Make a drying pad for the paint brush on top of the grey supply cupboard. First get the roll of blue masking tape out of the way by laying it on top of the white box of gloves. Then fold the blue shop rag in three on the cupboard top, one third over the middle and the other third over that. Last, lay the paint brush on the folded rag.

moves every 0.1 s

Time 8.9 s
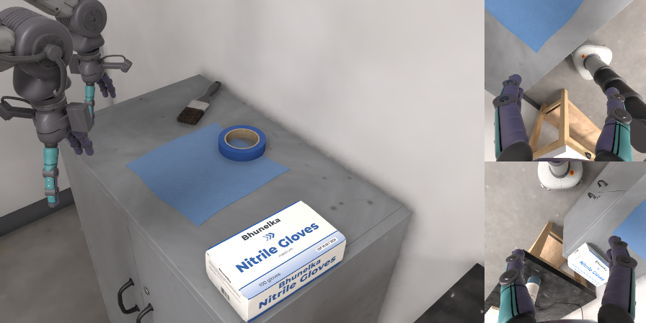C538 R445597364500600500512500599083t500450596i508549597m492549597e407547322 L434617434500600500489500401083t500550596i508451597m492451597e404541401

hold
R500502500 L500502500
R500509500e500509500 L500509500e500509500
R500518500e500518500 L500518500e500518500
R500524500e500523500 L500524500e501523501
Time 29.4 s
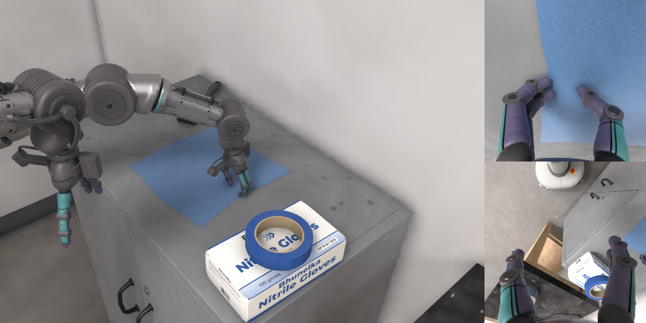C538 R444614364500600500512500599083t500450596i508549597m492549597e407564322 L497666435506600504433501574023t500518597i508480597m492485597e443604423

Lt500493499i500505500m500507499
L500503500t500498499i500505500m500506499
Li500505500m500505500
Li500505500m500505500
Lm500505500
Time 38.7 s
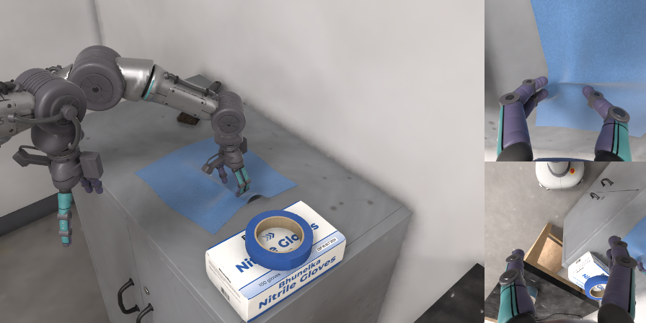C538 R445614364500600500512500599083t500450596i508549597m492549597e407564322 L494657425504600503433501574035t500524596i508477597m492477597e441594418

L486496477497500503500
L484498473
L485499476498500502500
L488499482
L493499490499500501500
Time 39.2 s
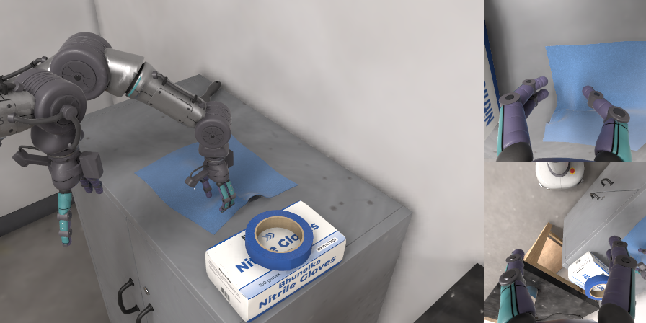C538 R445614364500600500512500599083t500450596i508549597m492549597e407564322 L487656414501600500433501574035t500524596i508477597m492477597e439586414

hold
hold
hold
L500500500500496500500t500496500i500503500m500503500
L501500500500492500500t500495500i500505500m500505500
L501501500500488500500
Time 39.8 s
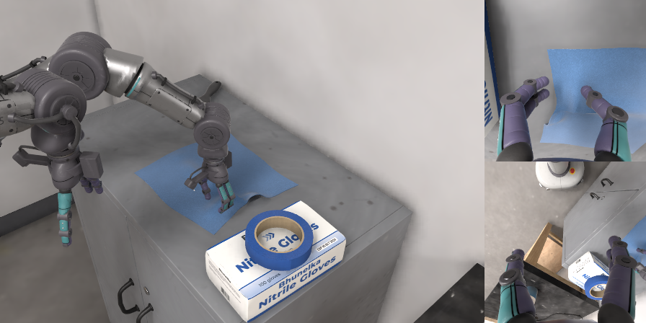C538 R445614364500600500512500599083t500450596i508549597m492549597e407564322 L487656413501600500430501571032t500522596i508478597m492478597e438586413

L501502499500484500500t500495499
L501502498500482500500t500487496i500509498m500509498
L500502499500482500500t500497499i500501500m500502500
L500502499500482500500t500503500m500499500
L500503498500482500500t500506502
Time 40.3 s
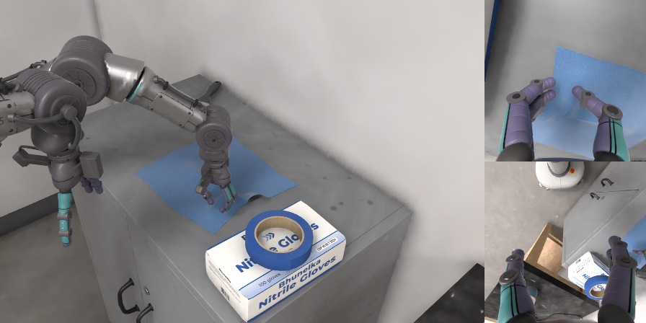C538 R445614364500600500512500599083t500450596i508549597m492549597e407564322 L487657413501600500411501545018t500514595i508484596m492485596e439587411

L501503498500482500500t500504501
L501502498500482500500
L500502499500482500500
L500502499500482500500
L501502498500482500500
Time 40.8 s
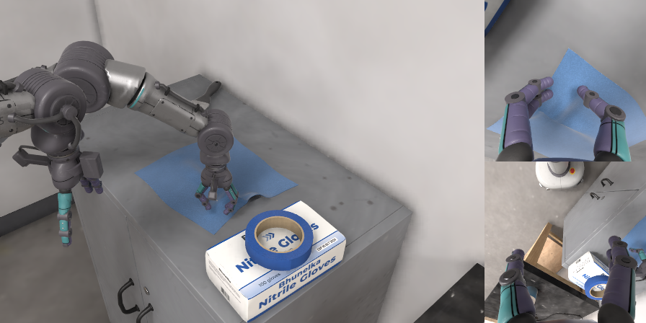C538 R445614364500600500512500599083t500450596i508549597m492549597e407564322 L488659412500600500401500513024t500518596i508483597m492483596e440588408

L501502499500482500500
L501502499500482500500
L501502498500482500500
L501502498500482500500
L501502498500482500500
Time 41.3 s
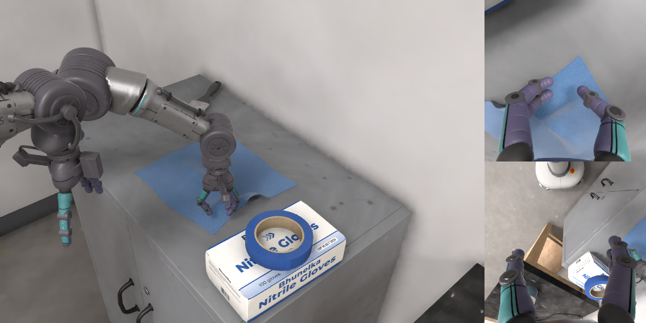C538 R445614364500600500512500599083t500450596i508549597m492549597e407564322 L488660411500600500402500479024t500518596i508482597m492483596e440590405

L500502498500482500500
L500502499500482500500
L501502499500482500500
L501502499500482500500
L501502499500482500500
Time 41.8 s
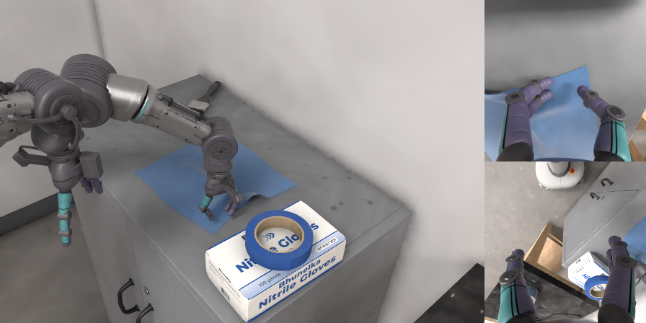C538 R445614364500600500512500599083t500450596i508549597m492549597e407564322 L489661410500600500414500448024t500518596i508482597m492483596e441591403

L501502499500482500500
L501502499500482500500
L500502499500483500500
L500502500500486500500
L500501500500489500500
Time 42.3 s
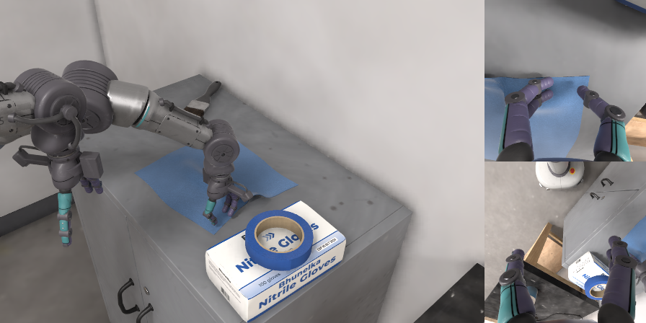C538 R445614364500600500512500599083t500450596i508549597m492549597e407564322 L489663410500600500435500424024t500518596i508482597m492483596e441593402

L500500499
hold
hold
hold
L500501500
L500503501
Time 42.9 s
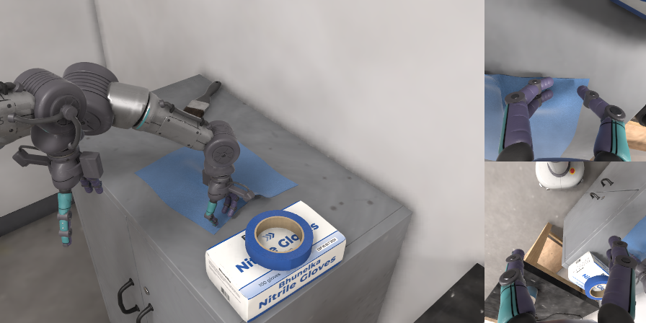C538 R445614364500600500512500599083t500450596i508549597m492549597e407564322 L489663409500600500438500421024t500518596i508482597m492483596e441593401

L500505501
L500505501500499499500
L499505501
L499504500
L499503499
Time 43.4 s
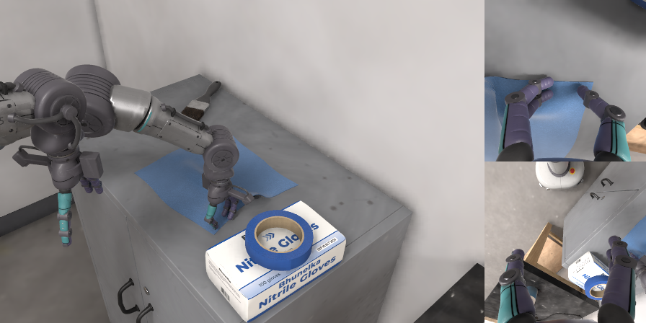C538 R445614364500600500512500599083t500450596i508549597m492549597e407564322 L489666410501600500439501421024t500518596i508482597m492483596e442595402

L500503500
L500503500
L500502500
L500500500
hold
hold
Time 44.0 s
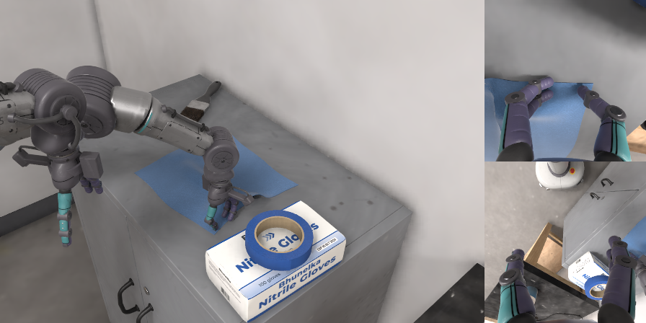C538 R445614364500600500512500599083t500450596i508549597m492549597e407564322 L489666410501600500439501421024t500518596i508482597m492483597e442595402

Lm500499501
Lt500500501
hold
hold
L500501500
L500502500
hold
hold
Lt500501500
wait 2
Lt500496500i500503500m500503500
L500503500t500495500i500505500m500505500
Lt500495500
L499502500t500495500i500505500m500505500
Lt500495500i500505500m500505500
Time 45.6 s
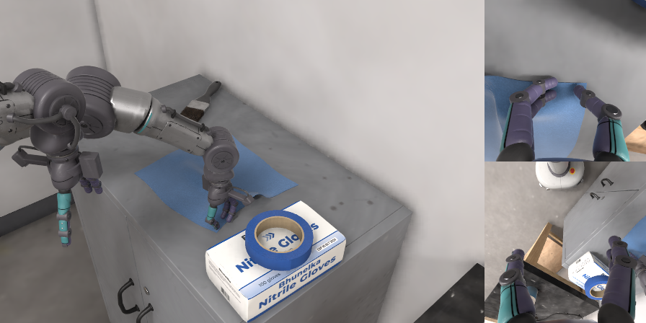C538 R444614364500600500512500599083t500450596i508549597m492549597e407564322 L489666410501600500439501421015t500514596i508487597m492487597e442595402

Lt500495500i500505500m500505500
Lt500495500i500505500m500505500
Lt500495500i500505500m500505500
L500503501t500495500i500505500m500505500
Lt500497500i500505500m500506500
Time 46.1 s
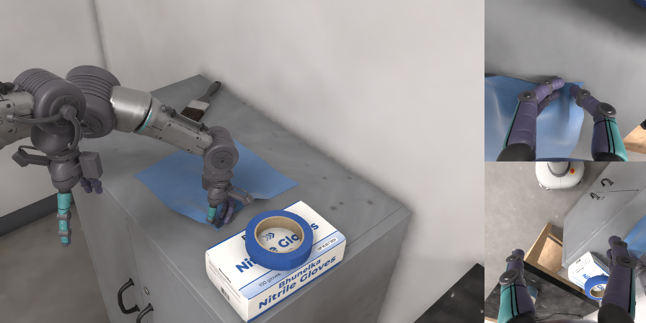C538 R444614364500600500512500599083t500450596i508549597m492549597e407564322 L489666410501600500439501421006t500510597i508494597m492490597e442595402

L500503500t500499499i500505500
L500503500i500505500m500502499
Li500505500
L500502500t500495499i500502499m500505499
Lt500489496i500505497m500510497
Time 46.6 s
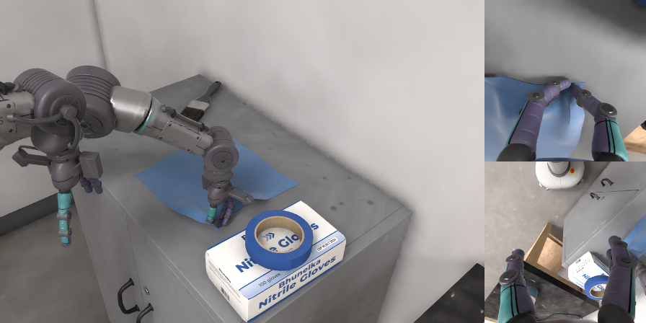C538 R444614364500600500512500599083t500450596i508549597m492549597e407564322 L489666410501600500439501421003t500510596i508500597m492491597e442595401

L500502500t500484492i500509494m500514494
Lt500483491i500509494m500515493
L499502500
hold
L500502500
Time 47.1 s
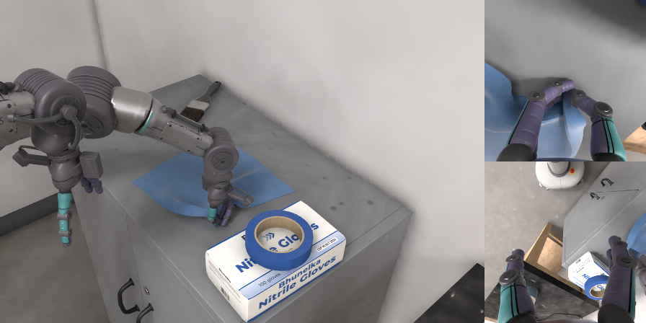C538 R445614364500600500512500599083t500450596i508549597m492549597e407564322 L489667410501600500439501421000t500504594i508504594m492496595e442595402

L500502500
hold
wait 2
L499497499499501500500
L498494498499502500500
L497490498498502499500
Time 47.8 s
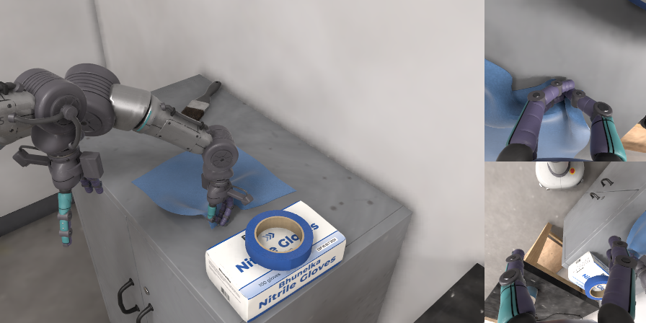C538 R445614364500600500512500599083t500450596i508549597m492549597e407564322 L489665409501600499437500422000t500503594i508504594m492496595e442594402

L496486499498503498500
L495485500497503497500
L493486500497503497500
L492486501497503497500
L491487504497503497500
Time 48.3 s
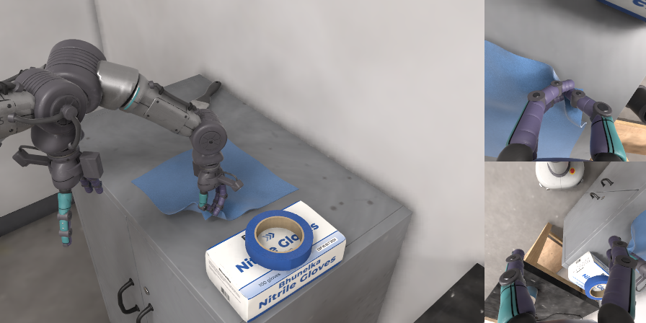C538 R445614364500600500512500599083t500450596i508549597m492549597e407564322 L485658409506600494433499426000t500503594i508504594m492496595e438585403

L490487505496503496500
L490487505496504496500
L489488505496503496500
L489490506495503495500
L488492507495503495500
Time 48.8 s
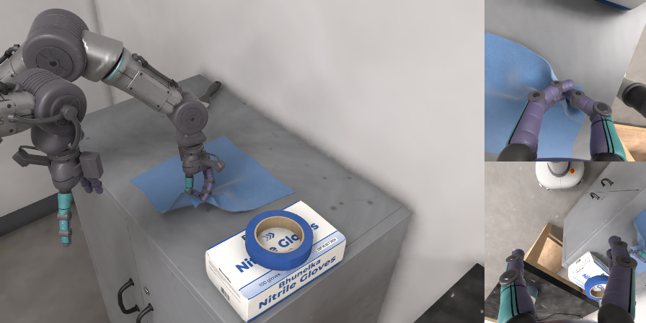C538 R445614364500600500512500599083t500450596i508549597m492549597e407564322 L480652412513598485429499430000t500503594i508504594m492496595e432576410

L487493508495503494500
L486494508495502494500
L487495508495502495500
L489496508496502496500
L492498506497502497500
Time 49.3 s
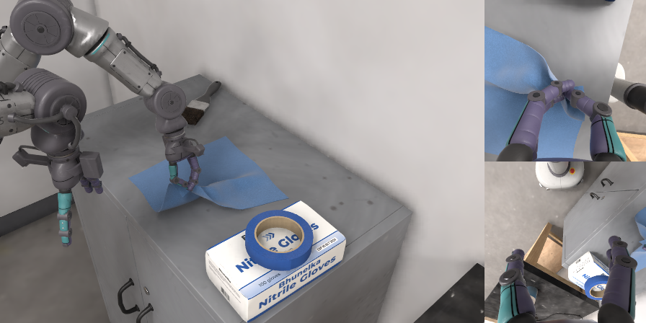C538 R445614364500600500512500599083t500450596i508549597m492549597e407564322 L474649416521595477426500433000t500503594i508504594m492496595e425571420

L496499503498501498500
hold
hold
Lt500490494
L499500500
L497500502498500498500
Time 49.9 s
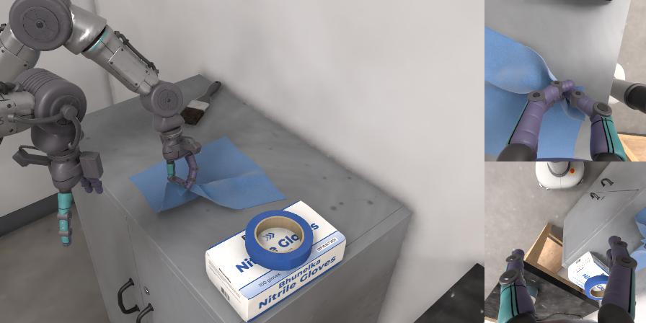C538 R445614364500600500512500599083t500450596i508549597m492549597e407564322 L473649417523594475426500433000t500503594i508504594m492496595e424570423

L494500503496500496500
L492502504494500494500
L490503505493500493500
L489504505492499492500
L489505505491499492500
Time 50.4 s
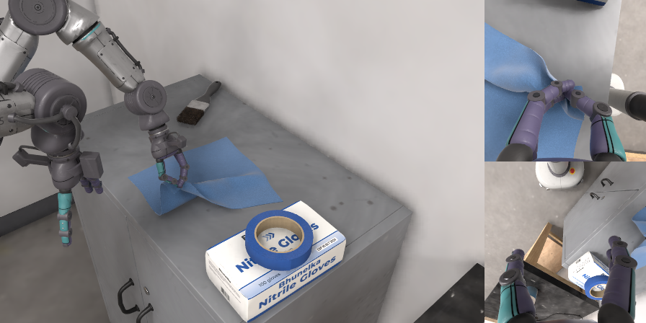C538 R445614364500600500512500599083t500450596i508549597m492549597e407564322 L469651419534587463426500433000t500503594i508504594m492496595e418571436

L489506506491500492500
L490506507492500492500
L491506506492500492500
L491507505491500492500
L490509504491500492500
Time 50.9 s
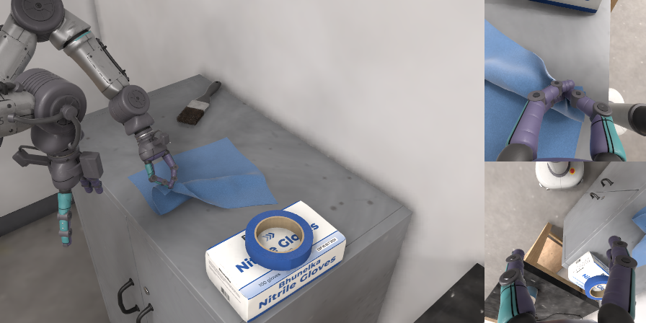C538 R445614364500600500512500599083t500450596i508549597m492549597e407564322 L464654422546574450426500432000t500503594i508504594m492496595e409581454

L490510504491500492500
L490511503491501492500e485524519
L491511504492501493500e493515510
L494509504494500494500e497510505
L497507504495499495500e498508504
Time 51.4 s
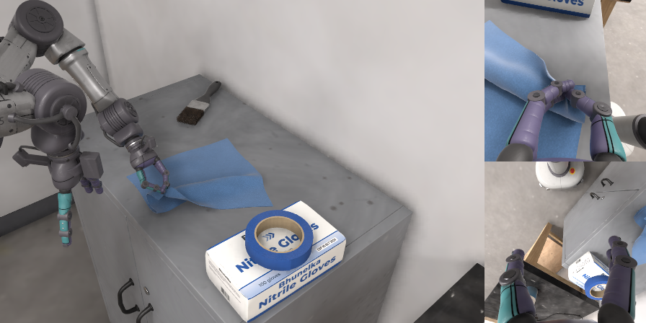C538 R445614364500600500512500599083t500450596i508549597m492549597e408564322 L460659424554559440426500433000t500503594i508504594m492496595e402592463

hold
L499501501
hold
hold
L500499500500500499500
hold
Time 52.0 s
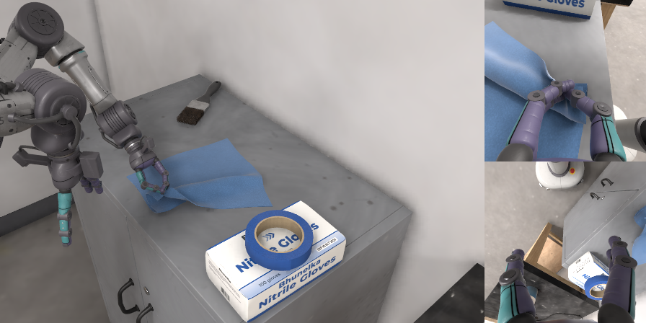C538 R445614364500600500512500599083t500450596i508549597m492549597e407564322 L460660425555557440426500432000t500503594i508504594m492496595e402593464

Lt500491495i500505497m500509496
Lt500500499i500495501m500501499
Lt500512502i500483503m500490501
Lt500516502i500480502m500486501
Lt500517502i500482502m500485501
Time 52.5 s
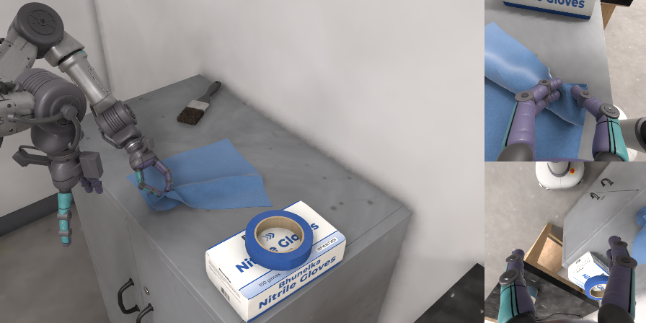C538 R445614364500600500512500599083t500450596i508549597m492549597e407564322 L460660425555557440426500432014t500514595i508489596m492487596e402594464

Lt500509501m500491501
Lt500503500i500495500m500496500
hold
hold
hold
L497500503501501501500
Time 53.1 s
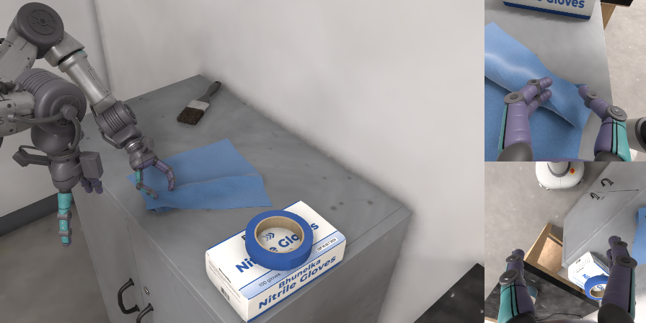C538 R445614364500600500512500599083t500450596i508549597m492549597e407564322 L460660425555557440426500433026t500519596i508482597m492481597e402594464

L494498507e502488494
L491496512502500502500e502482491
L490494513503500503500e501479489
L493492511506501502500e504478487
L497491508508502501500e507478484
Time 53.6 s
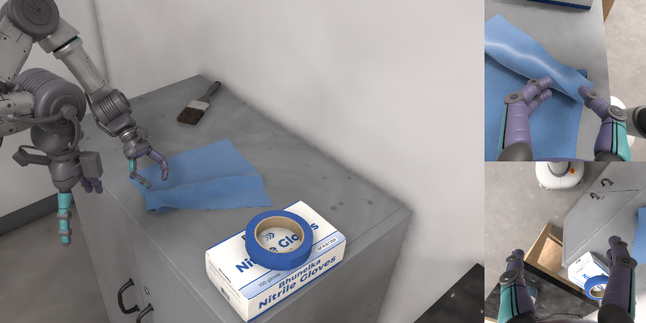C538 R445614364500600500512500599083t500450596i508549597m492549597e407564322 L456657431552564443425502434026t500519596i508481597m492481597e403585459

L500489507510503501500e509476480
L501486506511503501500e509475476
L501484505512503501500e508475473
L501485503512503501500e507477472
L500487502509502501500e506482476
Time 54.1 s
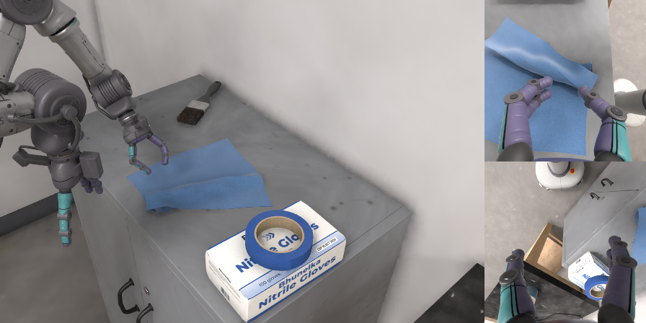C538 R445614364500600500512500599083t500450596i508549597m492549597e407564322 L456650433548575455422514440026t500519596i508481597m492481597e407572446

L500490501506502500500e503487481
L500494500504501500500e501493490
Le500497496
hold
hold
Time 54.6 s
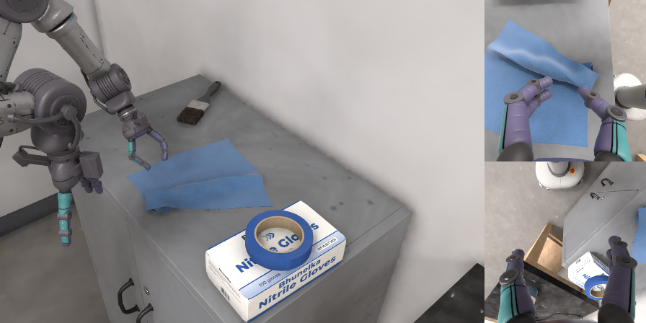C538 R445614364500600500512500599083t500450596i508549597m492549597e407564322 L456648434548577458421517441026t500519596i508481597m492481597e408568441

L505499499500497501500t500497500i500503500m500503500
L512498498500494503500t500496499
L519498496500490505500t500499500i500501500m500501500
L524499493500488505500t500498500i500502500m500502500
L526499493501487506500t500493498i500506498m500506498
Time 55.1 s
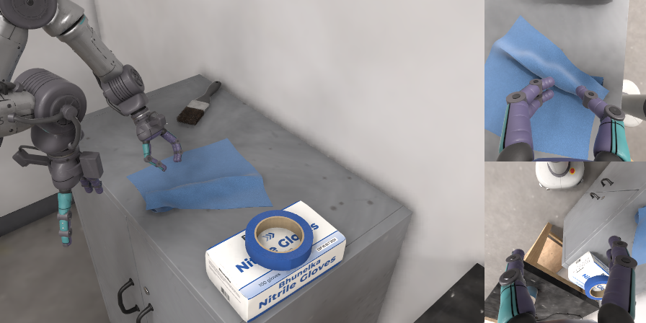C538 R445614364500600500512500599083t500450596i508549597m492549597e407564322 L465648432548580465430512430021t500516595i508484597m492484597e413568436

L526500494501486506500t500499500i500501500m500501500
L527499494501486506500t500502501
L528498494500487506500i500497501
L528497493500487506500t500502501
L528497494501486506500
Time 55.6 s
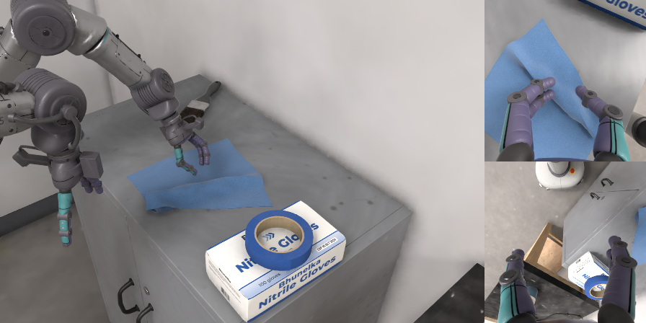C538 R445614364500600500512500599083t500450596i508549597m492549597e407564322 L479647428545586478448505415020t500516596i508484597m492485596e425570420

L527499494501486505500
L527500494500486504500
L526504494499485504500
L526507494499485503500
L525511493499485503500
